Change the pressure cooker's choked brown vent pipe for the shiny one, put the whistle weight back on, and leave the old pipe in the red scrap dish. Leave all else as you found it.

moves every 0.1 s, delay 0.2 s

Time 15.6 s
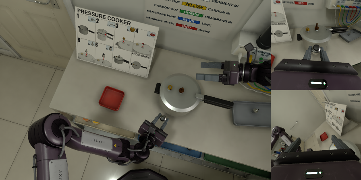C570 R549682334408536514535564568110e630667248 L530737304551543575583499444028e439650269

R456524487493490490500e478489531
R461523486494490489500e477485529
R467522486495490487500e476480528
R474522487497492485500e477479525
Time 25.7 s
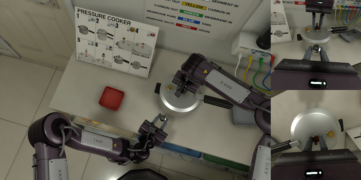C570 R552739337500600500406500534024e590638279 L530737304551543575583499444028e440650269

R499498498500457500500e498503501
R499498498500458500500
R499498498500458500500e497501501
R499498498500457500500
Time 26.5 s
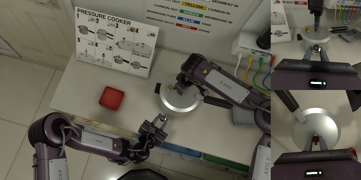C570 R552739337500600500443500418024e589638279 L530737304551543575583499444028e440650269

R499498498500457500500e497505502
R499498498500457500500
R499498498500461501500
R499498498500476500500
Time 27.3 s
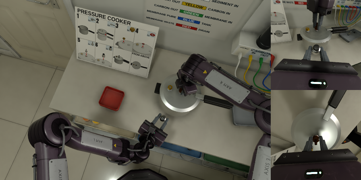C570 R552739337500600500527500404024e589637279 L530737304551543575583499444028e440650269

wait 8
R499497498500501500515
R499498498500501500511
R499498498500500500500
hold
hold
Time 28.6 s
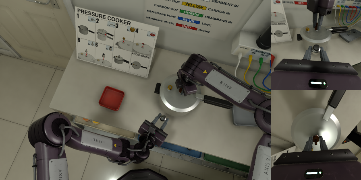C570 R552739337500600500526500404024e589637279 L530737304551543575583499444028e440650269

hold
hold
hold
hold
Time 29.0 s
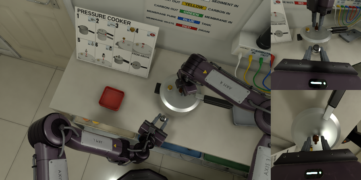C570 R552738337500600500527500404035e589637279 L530737304551543575583499444028e440650269

R499499498500522500500
R499499498500545500500
R500499498500552500500
R500499499500552500500
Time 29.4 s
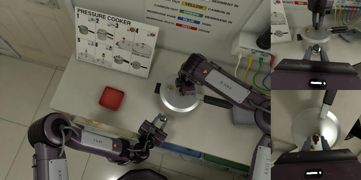C570 R552738337500600500493500400035e590639279 L530737304551543575583499444028e440650269

R499499499500552500500
R499499499500553500500
R500499499500553499500
R499499498500552499500e495503502
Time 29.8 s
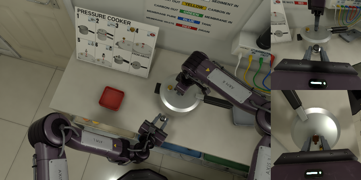C570 R552738337499600500423500436035e592644279 L530737304551543575583499444028e440650269

R499499498500552500500
R499499498500552500500e498501501
R500500498500553500500e497500501
R499499499500553500500e494499502
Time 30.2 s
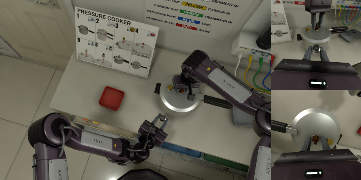C570 R552738337500600500401500510035e593646279 L530737304551543575583499444028e440650269

R499499498500552500500
R499499498500552499500e495501502
R500500498500553499500e495500502
R499498499500553500500e495501502
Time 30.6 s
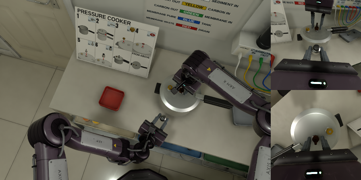C570 R552739337500600500439500579035e593646279 L530737304551543575583499444028e440650269

R500498498500553500500e497500501
R499499498500552500500
R499499498500552500500e494501502
R499499499500552500500
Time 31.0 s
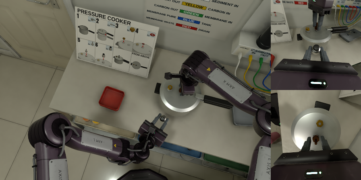C570 R552738337500600500515500599035e593646279 L530737304551543575583499444028e440651269

R499499499500552500500e494500502
R500500498500553500500e497501501
R499498499500553500500e497499501
R500499498500553500500
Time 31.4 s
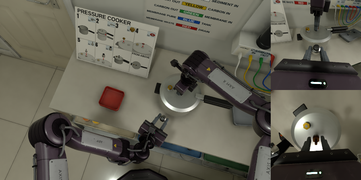C570 R552738337500600500581500558035e593646279 L530737304551543575583499444028e440650269

R499499498500552500500e497502501
R500500498500549500500
R499498499500530500500
R499498498500510500500
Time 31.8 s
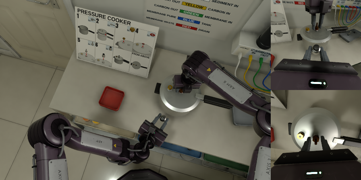C570 R552739337500600500599500484035e593646279 L530737304551543575583499444028e439651269

hold
R500499498500500500466
hold
hold
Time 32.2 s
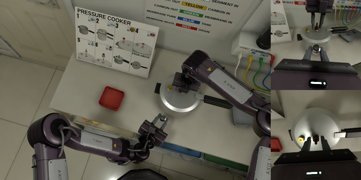C570 R552738337500600500597500475035e593647279 L530736304551543575583499444028e439651269

hold
hold
hold
hold
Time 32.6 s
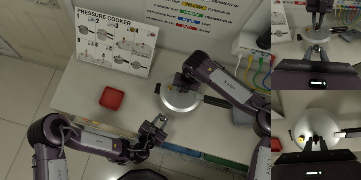C570 R552738337500600500597500475024e593647279 L530737304551543575583499444028e439651269

hold
R499500498500478500500
R499499498500455500500e493491502
R499499498500448500500
R499499498500448500500
R499499498500448500500e491490502
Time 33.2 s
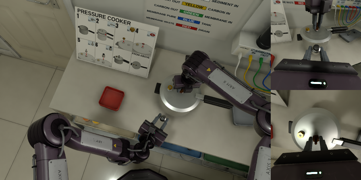C570 R552738337500600500596500528024e592644279 L530736304551543575583499444028e439650269

R499499498500447500500
R499499498501447500500
R499499499500448500500
R499499498500448500500e494500502
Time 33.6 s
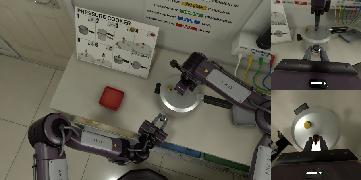C570 R552738337500600500546500589024e591639279 L530737304551543575583499444028e440650269

R498499498501447500500
R499499498500447500500e496503502
R499498498500447500500e498507502
R499499498500448500500
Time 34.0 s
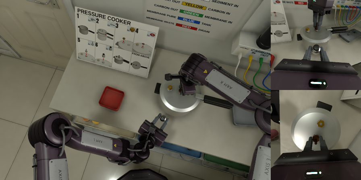C570 R552738337500600500468500595024e590638279 L530737304551543575583499444028e440650269

R498499498500448500500e496500501
R498499498500448500500e498504501
R498499498500448500500
R499499498500447500500e497501501
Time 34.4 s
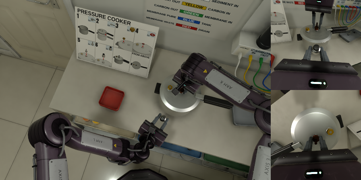C570 R552738337500600500410500543024e590638279 L530737304551543575583499444028e440650269

R499499498500447500500e498503501
R499499498500448500500e496503502
R499499497500447500500e499504501
R499499497500447500500
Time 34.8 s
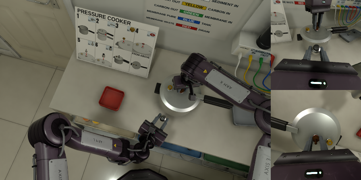C570 R552738337500600500406500465024e590638279 L530737304551543575583499444028e440650269

R499499498500448500500e495502502
R499499498500448500500e496504502
R499499498500448500500e496503502
R499499498500447500500e496503502
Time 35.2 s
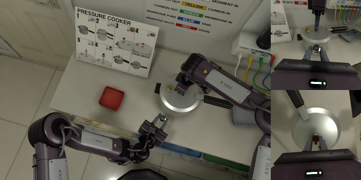C570 R552738337500600500460500408024e590638279 L530737304551543575583499444028e440650269

R499499498500451500500
R499499498500470500500
R499499498500489500500
hold
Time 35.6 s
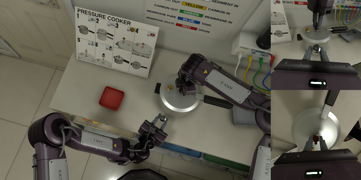C570 R552738337500600500525500403024e590637279 L530737304551543575583499444028e440650269

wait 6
R499498498
R499497498
hold
hold
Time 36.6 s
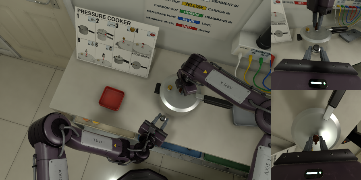C570 R552738337500600500527500404024e590637279 L530737304551543575583499444028e440650269

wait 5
R499498498500500500514
R500498498500500500511
R500499498
hold
hold
hold
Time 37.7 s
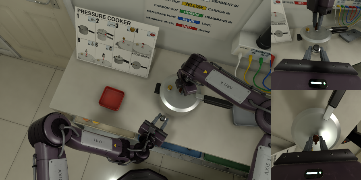C570 R552738337500600500527500404034e590637279 L530736304551543575583499444028e440650269

hold
hold
R499500498
hold
hold
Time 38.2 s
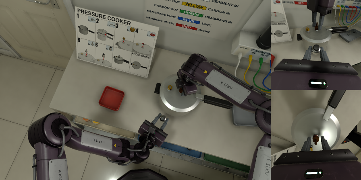C570 R552738337500600500527500404035e590637279 L530737304551543575583499444028e440650269

hold
R499499499500523500500
R499499499500545500500
R500499499500552500500
R501499499500552500500
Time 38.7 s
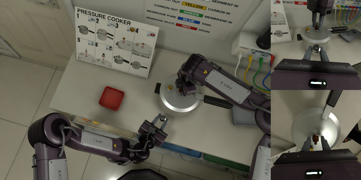C570 R551738337500600500503500400035e591639279 L530737304551543575583499444028e440650269

R500499499500553500500
R499499498500553500500
R500499498500552500500
R500499498500552500500e494504502
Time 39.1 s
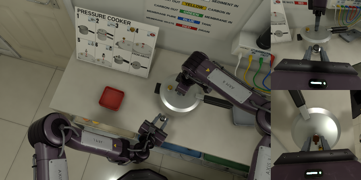C570 R552738337500600500430500428035e593645279 L530737304551543575583499444028e440650269

R499499498500552500500
R498498499500552500500e495500502
R499499498500553500500e494497502
R499499498500553499500
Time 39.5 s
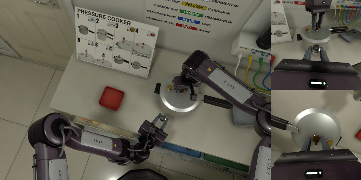C570 R552738337499600500400499500035e593646279 L530737304551543575583499444028e440650269

R499499498500552500500e494501502
R499499499500552500500
R499498498500552500500e494500502
R500500498500553500500e494500502
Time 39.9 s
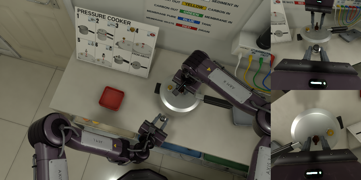C570 R552738337500600500431500572035e593646279 L530737304551543575583499444028e440650269

R499499499500553500500e494499502
R499499498500552500500
R499498498500552500500e497502501
R500499498500553500500e494499502
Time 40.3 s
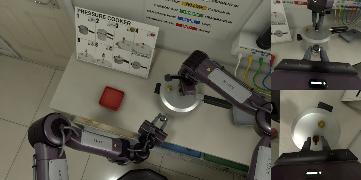C570 R552738337500600500505500600035e593645279 L530737304551543575583499444028e440650269

R499498499500552500500e495501502
R500500498500553500500e495502502
R500500497500553500500
R499498498500552500500e494501502
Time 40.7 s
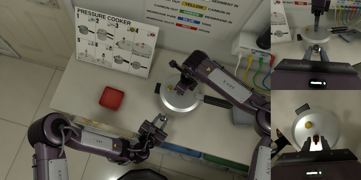C570 R552738337500600500575500566035e593645279 L530737304551543575583499444028e440650269

R499499498500552500500
R498499499500549500500e495504502
R500500498500531500500
hold
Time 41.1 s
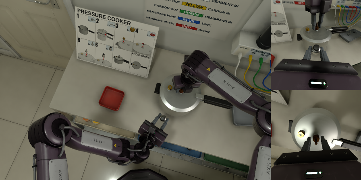C570 R551738337500600500600500492035e593646279 L530737304551543575583499444028e440650269

R500499498500501500500
R499499499500500500466
hold
hold
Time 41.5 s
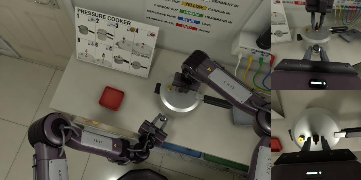C570 R552738337500600500597500474035e593646279 L530737304551543575583499444028e440650269

hold
hold
hold
hold
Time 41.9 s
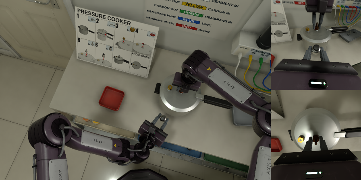C570 R552738337500600500597500474024e593646279 L530737304551543575583499444028e440650269

hold
R498499498500477500500
R498499498500455500500
R498499498500448500500
R498499498500447500500
R498498498500447500500e493489501
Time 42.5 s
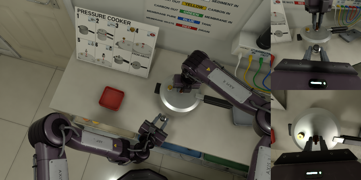C570 R552738337500600500598500517024e592644279 L530737304551543575583499444028e440650269

R498498498500447500500
R498498498500447500500
R498498498500447500500
R498499498500447500500e493497502
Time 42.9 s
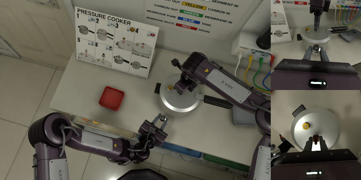C570 R552738337500600500556500583024e590639279 L530737304551543575583499444028e440650269

R498499498500447500500e495501502
R498499498500447500500e498503501
R499498498500447500500
R499498498500447500500e496503502
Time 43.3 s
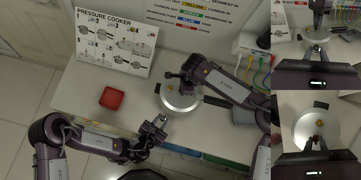C570 R552738337500600500478500598024e590638279 L530737304551543575583499444028e440650269

R498498498500447500500e497505502
R499498498500448500500
R499498498500448500500e495501502
R499498497500448500500e497505502
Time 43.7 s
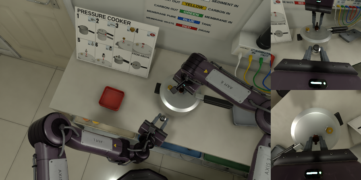C570 R552738337500600500414500552024e590637279 L530737304551543575583499444028e440650269

R499498497500447500500
R499498497500447500500e495501502
R499498497500448500500e495505503
R499498497500448500500e496503502
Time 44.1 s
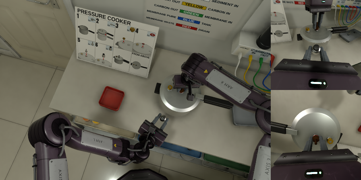C570 R552738337500600500403500474024e590637279 L530737304551543575583499444028e440650269

R499498497500447500500e496504502
R499498498500447500500
R499498498500448500500e495501502
R499498498500448499500e496504502
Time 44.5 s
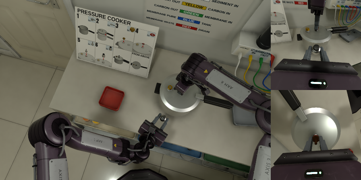C570 R552738337500600500452500412024e590637279 L530737304551543575583499444028e440650269

R500498498500451500500
R500497498500470500500
R500496498500490500500
hold
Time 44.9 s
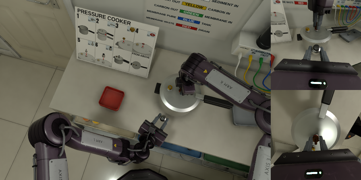C570 R552738337500600500523500403024e589637279 L530737304551543575583499444028e440650269

hold
hold
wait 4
R500497498500500499514
R500497498500500499511
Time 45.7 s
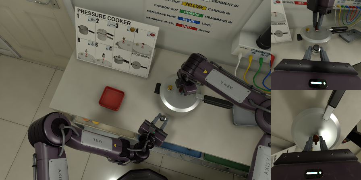C570 R552738337499600500526500404024e590637279 L530737304551543575583499444028e440650269

R500498498
hold
hold
hold
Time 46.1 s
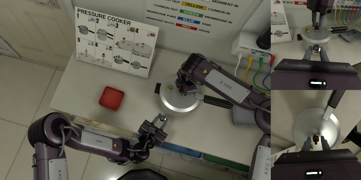C570 R552737337500600500526500404035e589636279 L530736304551543575583499444028e440650269

hold
hold
R499499498500522500500
R499499498501545500500
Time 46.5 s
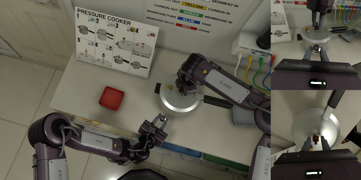C570 R552738337500600500526500404035e589636279 L530737304551543575583499444028e440650269

R500499498500552500500
R500499498500552500500
R499499499500552500500
R499499499500553500500
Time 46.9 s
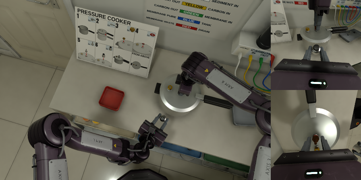C570 R552738337500600500455500411035e592641279 L530737304551543575583499444028e440650269

R499499498500553500500e499506501
R499499498500552500500
R500499498500552499500e495502502
R500500498500553499500
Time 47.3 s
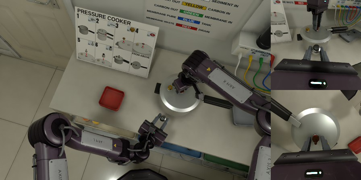C570 R551737337499600500404499471035e593645279 L530737304551543575583499444028e440650269

R499499499501552500500e497500501
R500500498500552500500
R499498498500553500500e494500502
R499499498500553500500
